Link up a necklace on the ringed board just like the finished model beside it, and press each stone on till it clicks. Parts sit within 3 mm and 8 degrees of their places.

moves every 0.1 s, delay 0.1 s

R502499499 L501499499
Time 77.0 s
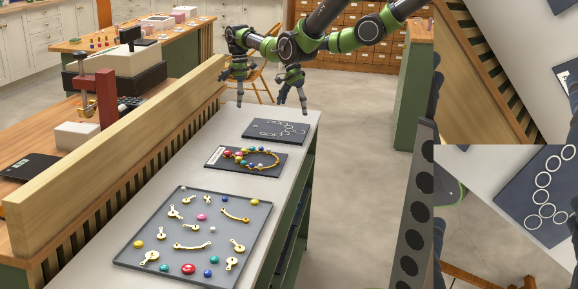C524 R574653692500600500449500586126t500425646i512574647m488574647e634572659 L514641702476588541545548424126t500575645i512426647m488426647e564578618

B503496503
B512487510
B523476520
L503500504 B532466529
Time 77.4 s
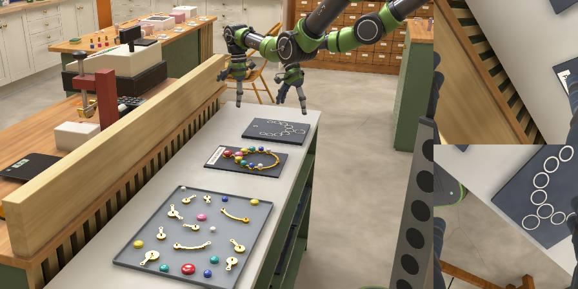C524 R572653696500600500446500584126t500425646i512574647m488574647e633572665 L511640704474588541548548427126t500575645i512426647m488426647e564578622

B537461533
B538461532
B533466528
B524474522
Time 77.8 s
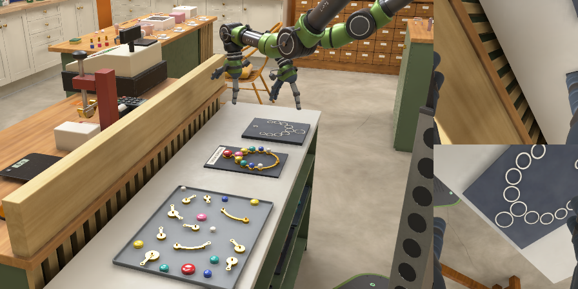C524 R568654712500600499439501579126t500425646i512574647m488574647e630571684 L506642715471588537554547430126t500575645i512426647m488426647e566578635

B512487512
hold
hold
hold
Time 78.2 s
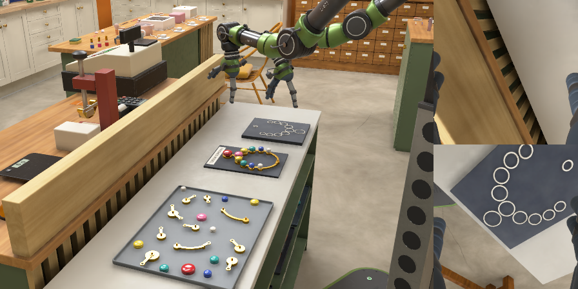C524 R566653710500600500438500578126t500425646i512574647m488574647e630573687 L505640712470588538555548432126t500575645i512426647m488426647e566579636

hold
hold
hold
hold
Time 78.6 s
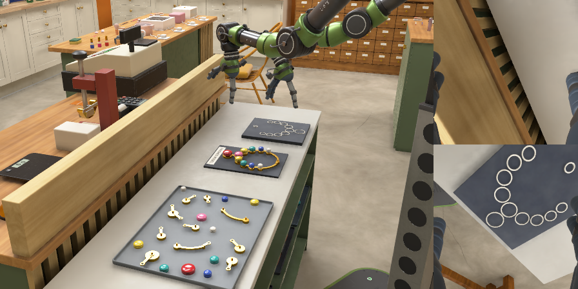C524 R566653712500600500438500578126t500425646i512574647m488574647e629572688 L505641714470588537555548431126t500575645i512426647m488426647e566578637

hold
hold
hold
hold
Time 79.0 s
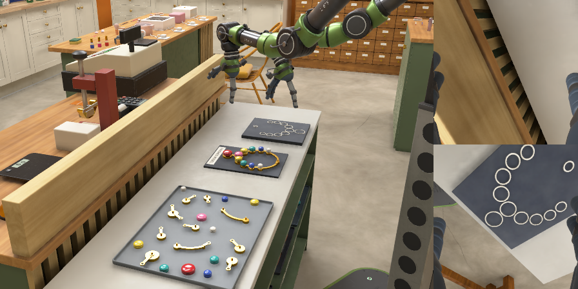C524 R566653711500600500438500578126t500425646i512574647m488574647e630572687 L505641713470588538555548431126t500575645i512426647m488426647e566578637

hold
R504499504500503500500 L505501499500502500500
R506499506501507500500 L508502496499505500500
R510499510501513500500 L514503490499509499500
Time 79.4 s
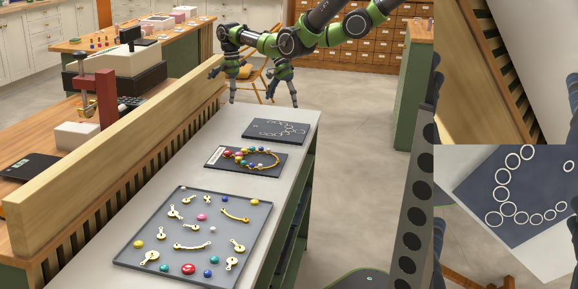C524 R567653712501600500440500580126t500425646i512574647m488574647e630572688 L505641713471588538553548430126t500575645i512426647m488426647e567579636

R513498513502518501500 L519504487498513499500
R515499517502521501500 L522505485498515499500
R514499519502522500500 L523507486498516499500
R514500520502522500500 L522507487498516499500
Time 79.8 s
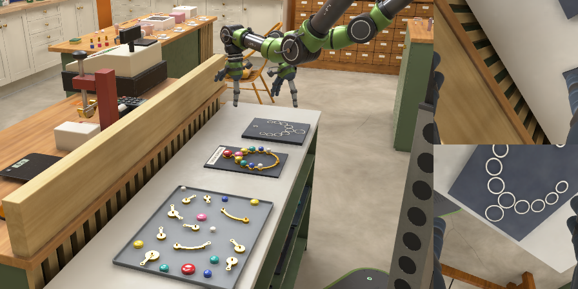C524 R571653719501600503463498593126t500425646i512574647m488574647e636577689 L513644708480589540540545420126t500575645i512426647m488426647e570584632

R514500520502522500500 L521507487498516499500
R515500520502522500500 L520507487498515500500
R514500520502522500500 L521508486498515500500
R515500519502522499500 L522508486498515500500
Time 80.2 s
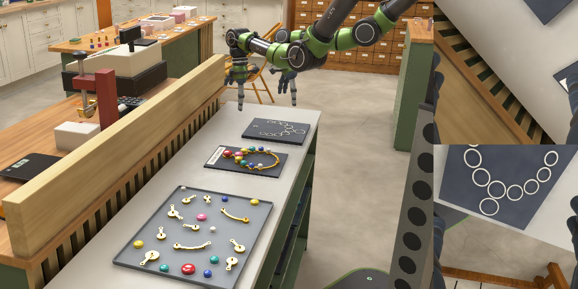C524 R575653725502600504485496599126t500425646i512574647m488574647e642580691 L519646704487590541526543414126t500575645i512426647m488426647e575588627

R514499519502522499500 L523508486498516499500
R515499519502522499500 L522507487498516499500
R514499520502521499500 L522507487498516500500
R514499519502521499500 L522507488498515500500
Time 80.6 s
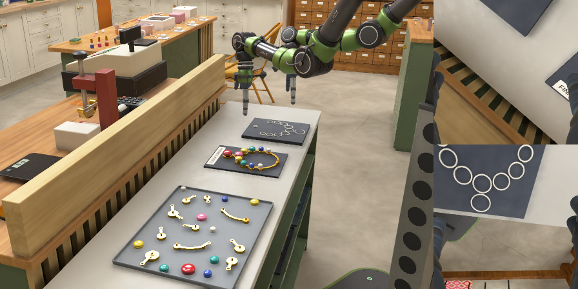C524 R581653733505600506515493599126t500425646i512574647m488574647e646583692 L528649699497591541507541409126t500575645i512426647m488426647e579592623

R513499519502522499500 L523507489497515500500
R513500519501522499500 L523507490497515500500
R513500521501522499500 L523506491497515500500
R513500520500521499500 L523506491497515500500
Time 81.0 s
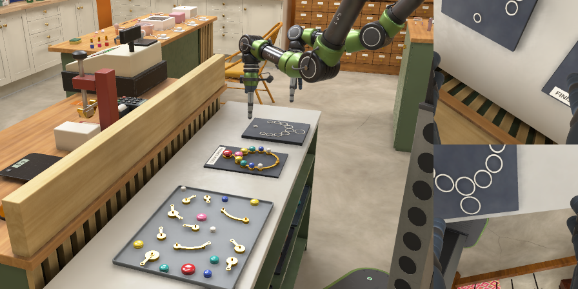C524 R584653739508600505537492593126t500425646i512574647m488574647e650584694 L535652696503593538493538408126t500575645i512426647m488426647e583594620

R512500520500522498500 L522505492497515501500
R510500519500522498500 L522506493496516501500
R509499519499522498500 L522506493496516501500
R508498519499522499500 L522505495496515501500
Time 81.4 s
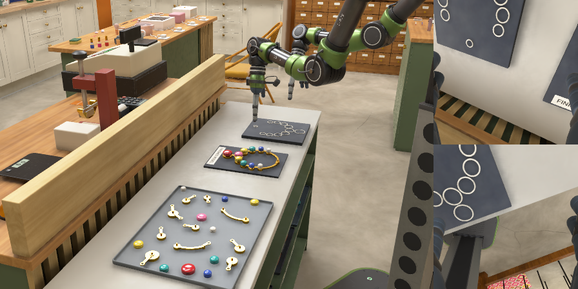C524 R588654746511599502560491580126t500425646i512574647m488574647e652583697 L542654694509594533475534409126t500575645i512426647m488426647e587596618

R508498519498522499500 L523505495496515501500
R508498519498522499500 L524505496496515502500
R507498519497521499500 L524505496496515502500
R506498519497521499500 L524505497496515502500
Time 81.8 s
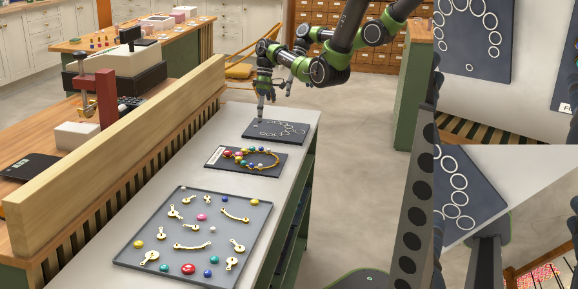C524 R590653754513599495580493559126t500425646i512574647m488574647e653582701 L551656692513596525456528414126t500575645i512426647m488426647e591597616

R506498519497521500500 L524505497496515502500
R506498519497522500500 L524505498496515502500
R506498519496522500500 L525504498496515503500
R506498520496522501500 L524504498496515503500
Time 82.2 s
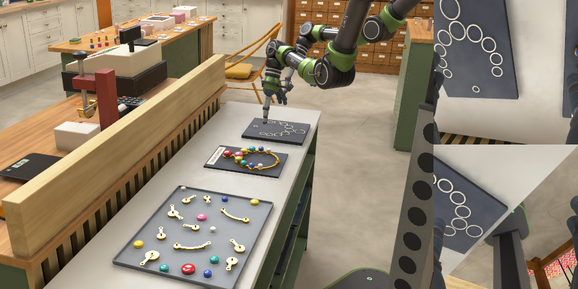C524 R592653760511599489592494539126t500425646i512574647m488574647e654579706 L558658692514597519443523421126t500575645i512426647m488426647e594598615

R506498520496522501500 L524504498496515503500
R506498519497522501500 L523505498496515503500
R506497519497522501500 L523505497497515504500
R506498517497521501500 L524504497497515504500
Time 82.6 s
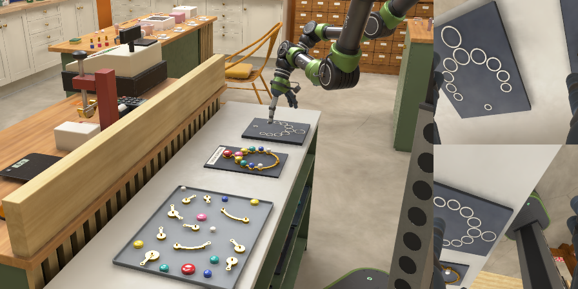C524 R594653767506598482599496514126t500425646i512574647m488574647e655577710 L566660691513599512429517432126t500575645i512426647m488426647e598599614

R506498517497521502500 L524504498497514504500
R506498517497522502500 L524503499497514503500
R506498518498522502500 L524504499497514504500
R506499518498520502500 L522503498498514504500
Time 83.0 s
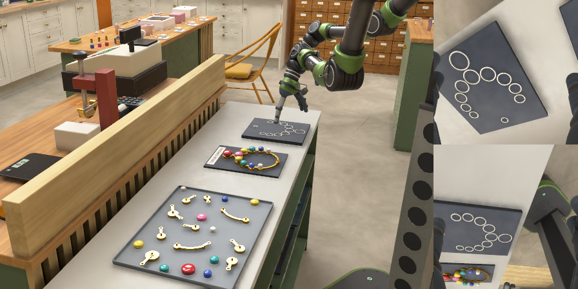C524 R596652774498597477599499484126t500425646i512574647m488574647e657576712 L576661691509599505416510447126t500575645i512426647m488426647e601599612

R506499516498518502500 L521503498498513503500
R505499512498514502500 L516502498499510502500
R504499507499510501500 L512502498499507502500
R502499503
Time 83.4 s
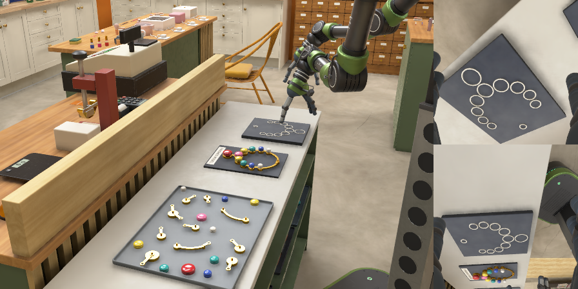C524 R597652779492596475595500469126t500425646i512574647m488574647e659575714 L581662691506600503410507457126t500575645i512426647m488426647e603600611

hold
L500500498
hold
hold
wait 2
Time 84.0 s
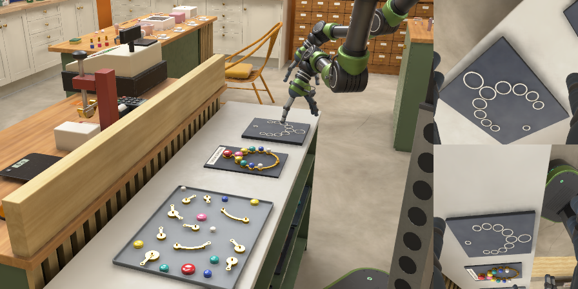C524 R597652779492597475595500468126t500425646i512574647m488574647e659575714 L581663690506600503410506457126t500575645i512426647m488426647e603600610

R500498497 L500499498
R501497497 L500498498
hold
hold
R500499498
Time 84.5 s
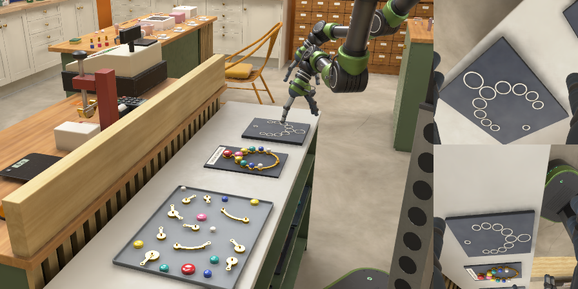C524 R597652779492597475595500468126t500425646i512574647m488574647e660576714 L581662690506600503410506457126t500575645i512426647m488426647e603600610

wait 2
L495501492500499499500
L490503483501497499500
L481506470501495499500
L475508460501493499500
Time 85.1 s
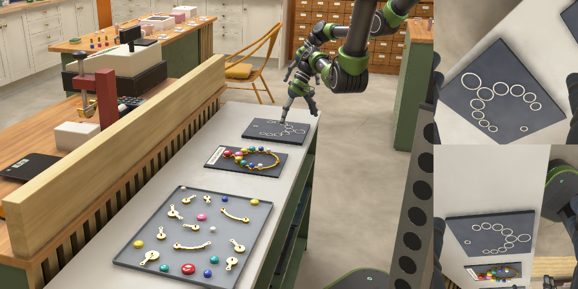C524 R597652779492597475595500468126t500425646i512574647m488574647e659576714 L579663687507600503411507456126t500575645i512426647m488426647e603601606

L469510454500492499500
L467510452500492499500
L467510452501492500500
L468510452501492500500
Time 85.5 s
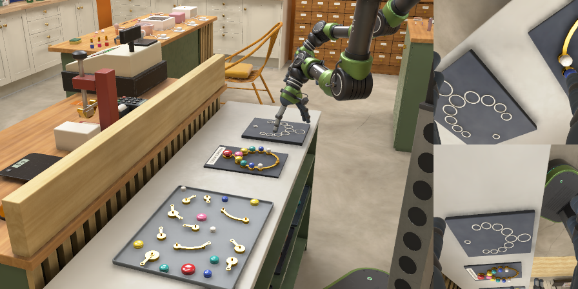C524 R597652779492597475595500468126t500425646i512574647m488574647e660576714 L569666672508600504415509448126t500575645i512426647m488426647e603603594

L469510452501491500500
L471509454500492500500
L477508463500493500500
L484505475500496500500
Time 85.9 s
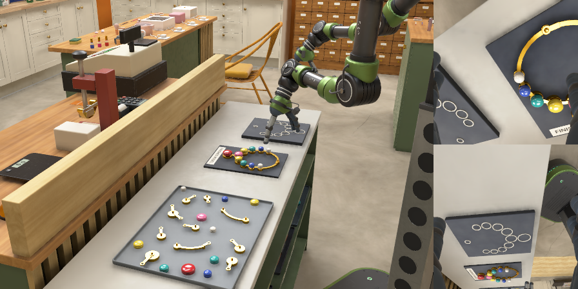C524 R597652779492597475595500468126t500425646i512574647m488574647e659576714 L558670656508599506421510439126t500575645i512426647m488426647e606603586

L492502487
hold
L500500498
hold
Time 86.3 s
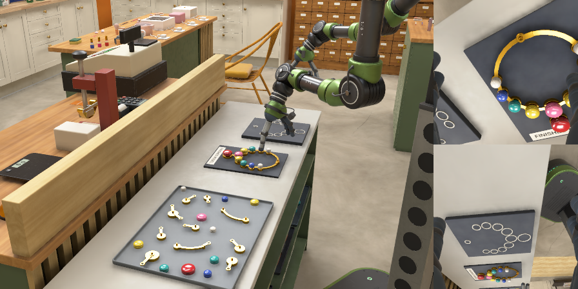C524 R597652779492597475595500468126t500425646i512574647m488574647e659576714 L555671651508599506423510437126t500575645i512426647m488426647e607603584

hold
hold
L498497490500498500500
L496495479500497500500
L491492463501496500500
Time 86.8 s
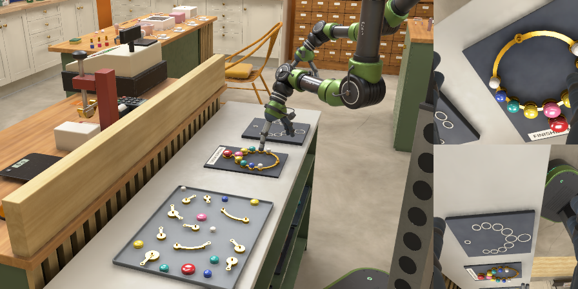C524 R597652779492597475595500468126t500425646i512574647m488574647e659576714 L554670649508599506424510436126t500575645i512426647m488426647e608603583

R501498498 L487490451501495499500
L484488443501494499500
L483488440500493499500
L483488439500493500500
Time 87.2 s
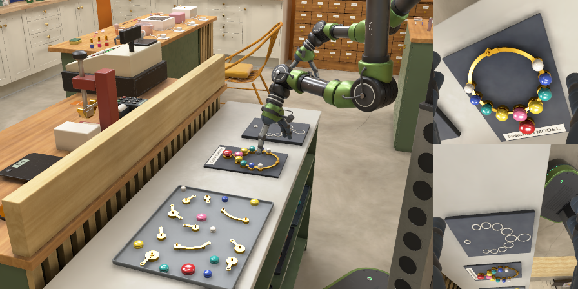C524 R597652778492597475595500468126t500425646i512574647m488574647e660576713 L549667631509599509428513432126t500575645i512426647m488426647e616602576

L483487440500493500500
L483488440500493501500
L483488440499493501500
L483489440499493501500
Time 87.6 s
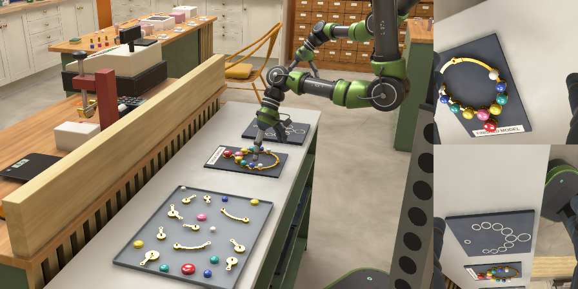C524 R597652778492597475595500468126t500425646i512574647m488574647e659576714 L542662608508599510435513425126t500575645i512426647m488426647e626600576

L483490440498493501500
L483490440498493502500
L483490440497492502500
L483489439497492502500
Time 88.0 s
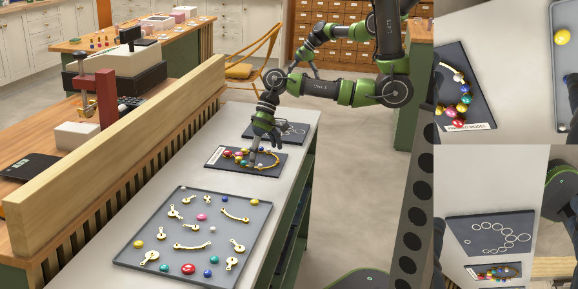C524 R597652778492597475595500468126t500425646i512574647m488574647e659576714 L538659590507599510441512420126t500575645i512426647m488426647e629600583

L482490439496492502500
L483490438496492502500
L484491437495492502500
L484490437495492503500
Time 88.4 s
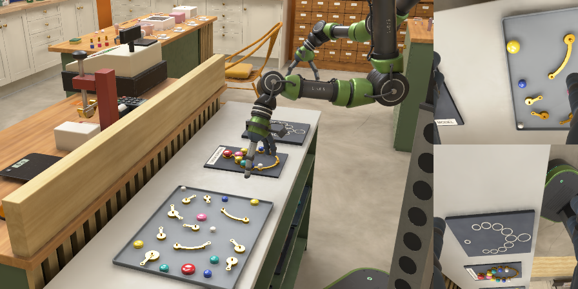C524 R597652778492597475595500468126t500425646i512574647m488574647e659576714 L532656569504600507449508415126t500575645i512426647m488426647e624601589

L485491439495492503500
L485491443495492502500
L487492449496493502500
L490494460496495501500
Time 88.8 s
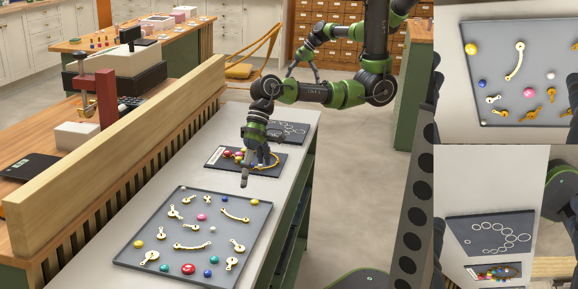C524 R597652778492597475595500468126t500425646i512574647m488574647e660576714 L526653549501600502457502410126t500575645i512426647m488426647e616602590

L493496472497496501500
L496498484
hold
hold
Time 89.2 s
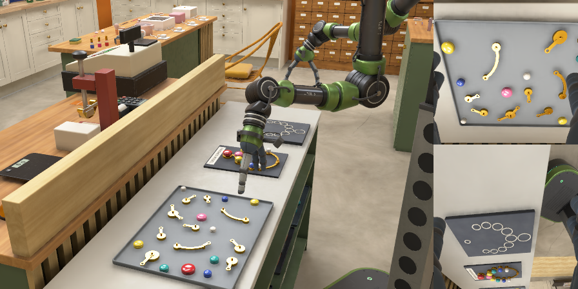C524 R597652778492597475595500468126t500425646i512574647m488574647e659576714 L524652542500600500460500408126t500575645i512426647m488426647e612603589

hold
hold
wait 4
L499498502500502500500t500492500i500509500m500509500
L497497504500504500500t500488500i500512500m500512500
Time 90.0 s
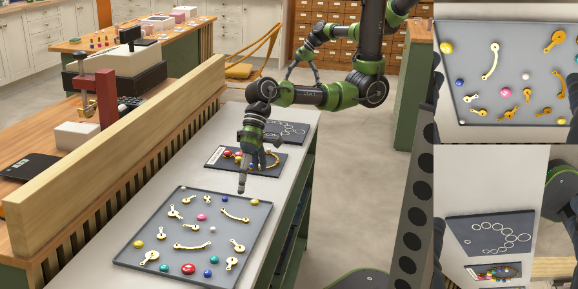C524 R597652778492597475595500468126t500425646i512574647m488574647e659576714 L524652542500600499459500409123t500571646i512431647m488431647e612603589

L493495508500507500500t500488500i500511500m500511500
L490493511500509500500t500489499i500511499m500511499
L488492513500510500500t500489500i500511500m500511500
L488492514501510500500t500489500i500511500m500511500
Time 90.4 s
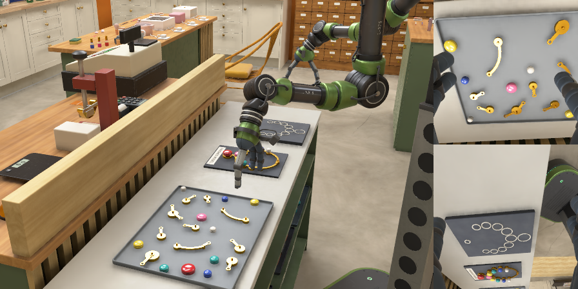C524 R597652778492597475595500468126t500425646i512574647m488574647e659576714 L521650545500600499451499413098t500559645i512443647m488443647e611603589

L488492515501511500500t500488500i500512500m500512500
L488493515501511500500t500488500i500512500m500512500
L490494512500508501500t500489500i500512500m500512500
L493496508500505501500t500488500i500512500m500512500
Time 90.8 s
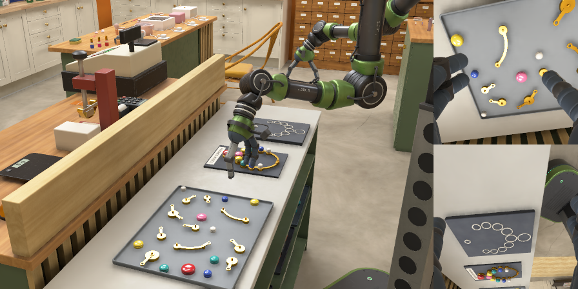C524 R597652778492597475595500468126t500425646i512574647m488574647e659576714 L517648551500600500441500420071t500545646i512457647m488457647e609603588

Lt500488500i500512500m500512500
L499499501t500499500i500501500m500501500
Lt500491498i500507499m500507499
Lt500496500i500503500m500503500
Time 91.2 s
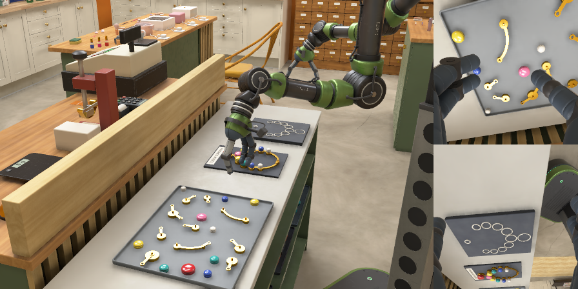C524 R597652778492597475595500468126t500425646i512574647m488574647e659576714 L516647552500600500439499421055t500537646i512464647m488464647e609603588

Lt500491498i500507499m500507499
Lt500481495i500516497m500516497
Lt500495500i500504500m500504500
L501501499t500504502i500498501m500498501
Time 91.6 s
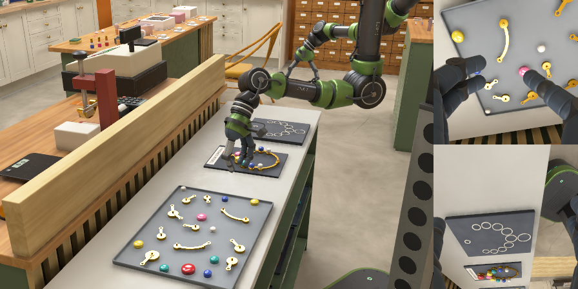C524 R597652778492597475595500468126t500425646i512574647m488574647e659576714 L515647552500600500439500421027t500521642i512477645m488477645e609603588

Re500504500 L501503499500501500500e499504500
R501498499e501509499 L501507499e499508500
Re501515498 L501510500e499512500
Re501517497 L501513500e499515500
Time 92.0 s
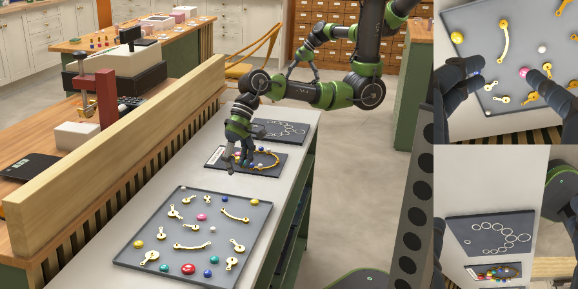C524 R597652778492597475595500468126t500425646i512574647m488574647e660579713 L516649552500600500439500421043t500531646i512470647m488470647e609605588

Re501520497 L501516500e499517500
Re501523498 L501519499e499520500
Re501524498 L501522499e499522500
Re501525499 L501524499e499524500
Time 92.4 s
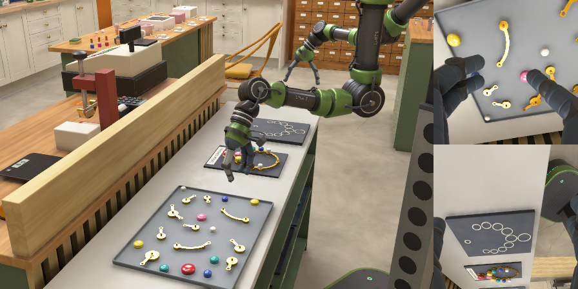C524 R597652778492597476595500468126t500425646i512574647m488574647e661587712 L516656552500600500438500421044t500531646i512470647m488470647e609611588

Re500526499 L501525499e499525500
Re500526500 L501526499e499526500
Re500526501 L501526500e499526500
Re499525501 L501526500e499526500
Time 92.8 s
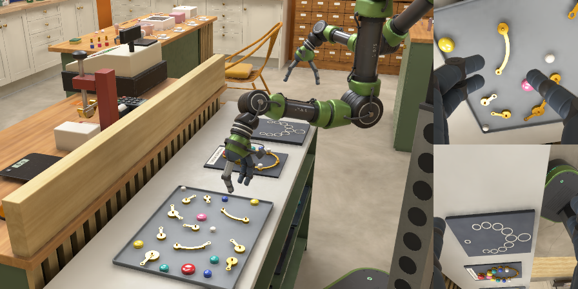C524 R597652778492597476595500468126t500425646i512574647m488574647e661596711 L516666552500600500439500421044t500531646i512470647m488470647e609620588

Re499524502 L501526500e499526500
Re499523502 L501525499e499526500
Re498523503 L501523499e499526500
Re498521503 L501521499e499524500
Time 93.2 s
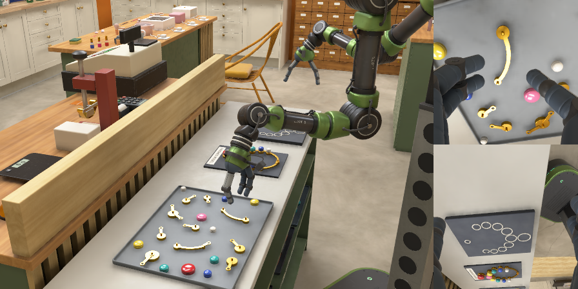C524 R597652778492597476595500468126t500425646i512574647m488574647e661605711 L516674552500600500438500421044t500531646i512470647m488470647e609629588

Re498518503 L501519499e499521500
Re498514503 L500516499e499517500
R501500500e499511503 L500514500e499514500
Re499508502 L500510500e499510500
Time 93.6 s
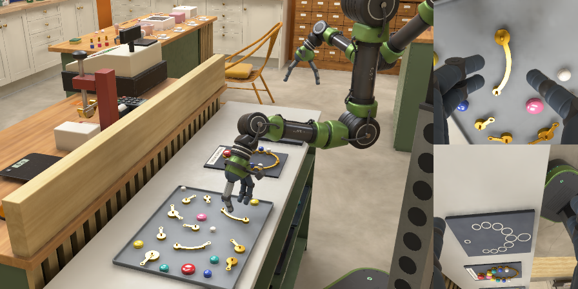C524 R597652778492597476595500468126t500425646i512574647m488574647e660611712 L515680552500600500439500421044t500531646i512470647m488470647e609636588

L501507500e499507500
hold
hold
hold
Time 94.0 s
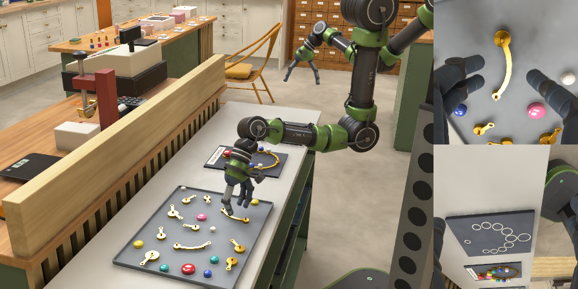C524 R597652778492597475595500468126t500425646i512574647m488574647e660612712 L516682552500600500439500421044t500531646i512470647m488470647e609638588

L501502499500498500500t500495500i500504500m500504500
L500504498500497500500t500492500i500508500m500508500
L499508498500495500500t500491498i500506499m500506499
L499511498500494500500t500497500i500503500m500503500
L499513498500493500500t500496500i500505500m500505500
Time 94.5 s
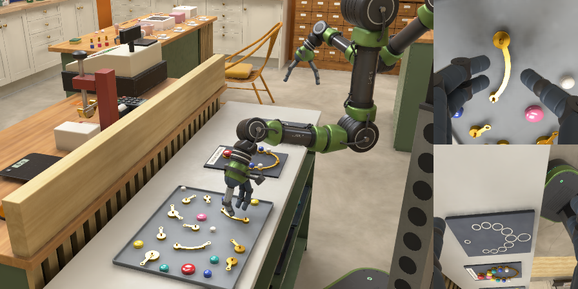C524 R597652778492597475595500468126t500425646i512574647m488574647e660612712 L515685551500600500443500418030t500523645i512476646m488476646e608638588

L499512497500493500500
L500509498500494500500
L500505498500496500500t500488496i500509497m500509497
L501503499t500499500i500501500m500501500
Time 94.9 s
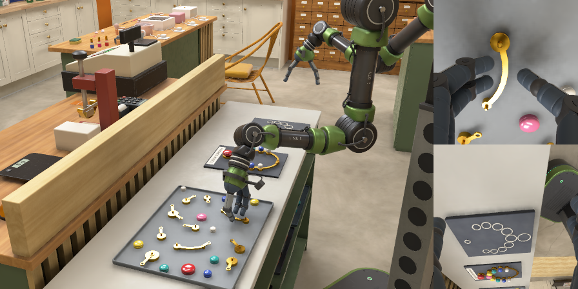C524 R597652778492597475595500468126t500425646i512574647m488574647e660612712 L515688551500600499449500414016t500516644i512483645m488483645e607638587

hold
hold
hold
hold
hold
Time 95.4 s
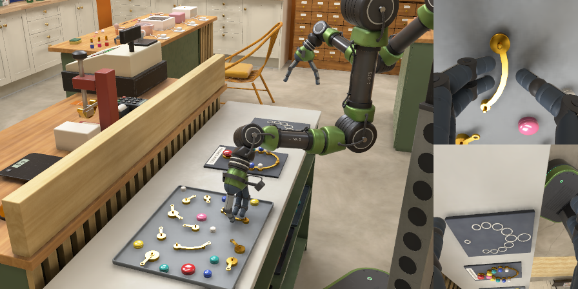C524 R597652778492597475595500468126t500425646i512574647m488574647e660612712 L515688551500600499449500414021t500520645i512481646m488481646e607638587

L501500499
L501501499
hold
L500501499
L500501499
L500501499
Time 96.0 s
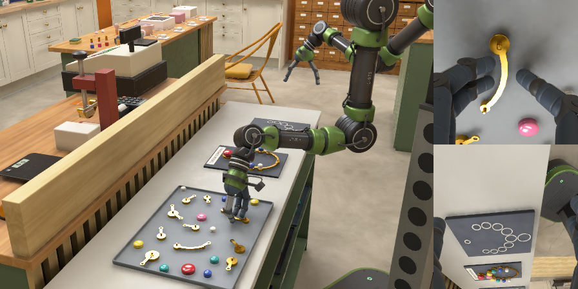C524 R597652778492597475595500468126t500425646i512574647m488574647e660612712 L515689551500600499449500414021t500520645i512481646m488481646e607638587

L501501499
L501501500
L501501500
L501501500
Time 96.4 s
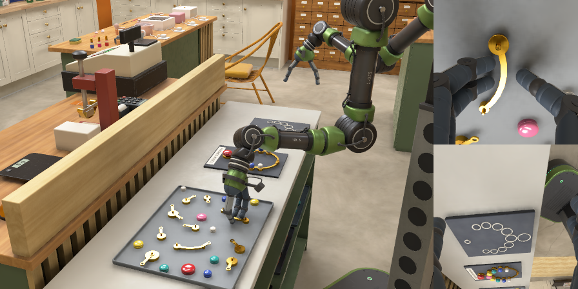C524 R597652778492597475595500468126t500425646i512574647m488574647e660612712 L515689551500600499449500414021t500520645i512481646m488481646e607638587

L501502500
hold
L501502500
L501499499
hold
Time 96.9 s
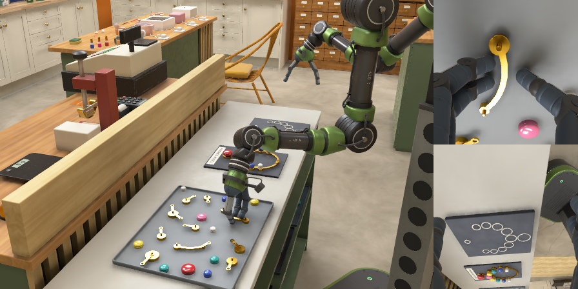C524 R597652778492597475595500468126t500425646i512574647m488574647e660612712 L515690551500600499449500414022t500520645i512481646m488481646e607638587

hold
L500500500
hold
hold
Lt500495500i500505500m500505500
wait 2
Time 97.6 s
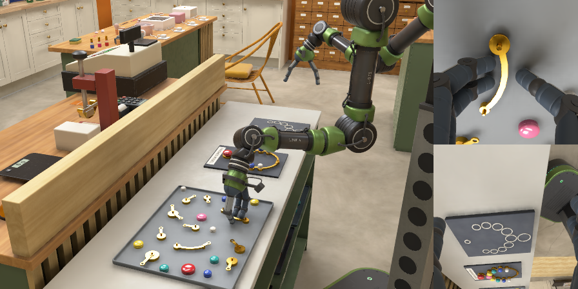C524 R597652778492597475595500468126t500425646i512574647m488574647e660612712 L515690551500600499449500414016t500517645i512484647m488484647e607638587

Lt500495500i500505500m500505500
Lt500495500i500505500m500505500
Lt500495500i500505500m500505500
Lt500495500i500505500m500505500
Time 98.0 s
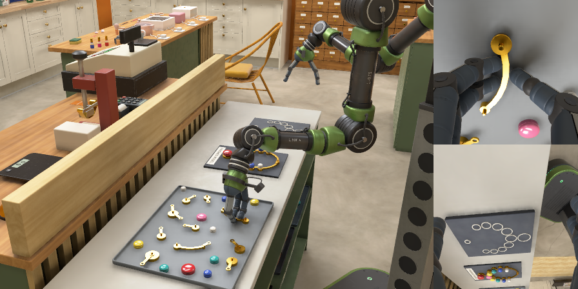C524 R597652778492597475595500468126t500425646i512574647m488574647e660612712 L515690551500600499449500414006t500512646i512489647m488489647e607638587

Lt500501500i500501500m500502500
Lt500496498i500503499m500503499
Lt500491496i500507497m500506497
L501499499t500486494i500510496m500509496
